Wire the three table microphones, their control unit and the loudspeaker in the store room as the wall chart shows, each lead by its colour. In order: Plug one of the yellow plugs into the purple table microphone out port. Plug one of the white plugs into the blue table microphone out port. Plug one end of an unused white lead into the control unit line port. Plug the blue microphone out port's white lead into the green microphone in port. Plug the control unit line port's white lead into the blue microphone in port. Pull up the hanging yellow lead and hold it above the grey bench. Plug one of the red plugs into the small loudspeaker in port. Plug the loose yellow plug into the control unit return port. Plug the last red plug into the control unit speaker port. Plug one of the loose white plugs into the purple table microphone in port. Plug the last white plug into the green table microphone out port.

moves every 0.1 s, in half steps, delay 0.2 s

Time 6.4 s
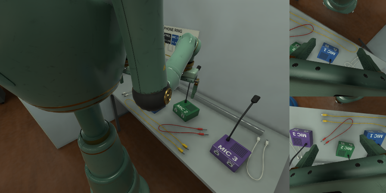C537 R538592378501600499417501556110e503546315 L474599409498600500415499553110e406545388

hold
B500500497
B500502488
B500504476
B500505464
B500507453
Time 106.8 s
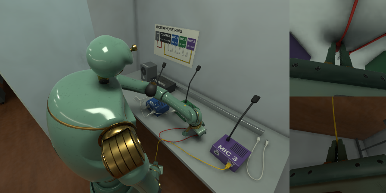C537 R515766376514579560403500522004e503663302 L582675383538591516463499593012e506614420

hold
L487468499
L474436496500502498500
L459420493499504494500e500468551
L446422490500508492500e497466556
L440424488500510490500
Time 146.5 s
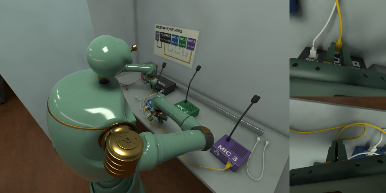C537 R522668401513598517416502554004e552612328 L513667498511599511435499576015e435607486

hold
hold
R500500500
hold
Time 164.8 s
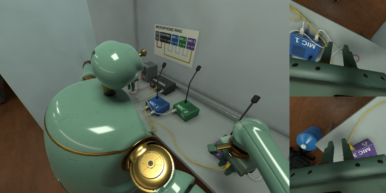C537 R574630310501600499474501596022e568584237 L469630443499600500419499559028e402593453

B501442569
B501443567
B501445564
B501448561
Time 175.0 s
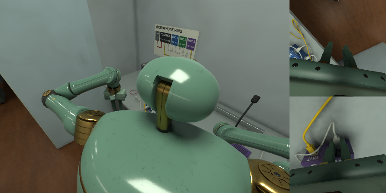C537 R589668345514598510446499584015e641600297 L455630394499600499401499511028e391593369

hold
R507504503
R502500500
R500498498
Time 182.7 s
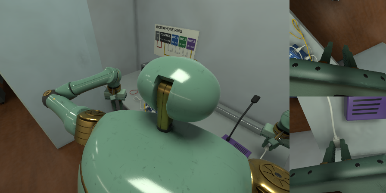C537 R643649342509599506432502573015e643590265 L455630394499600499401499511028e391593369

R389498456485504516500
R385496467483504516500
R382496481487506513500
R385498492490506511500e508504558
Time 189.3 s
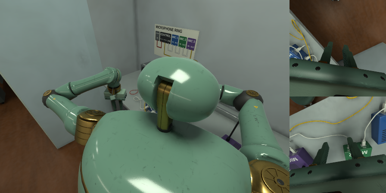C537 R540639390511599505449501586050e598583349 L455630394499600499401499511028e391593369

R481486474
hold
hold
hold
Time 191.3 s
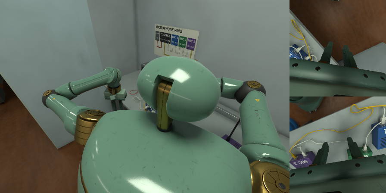C537 R531632379508600503449501586050e594572349 L455630394499600499401499511028e391593369

done
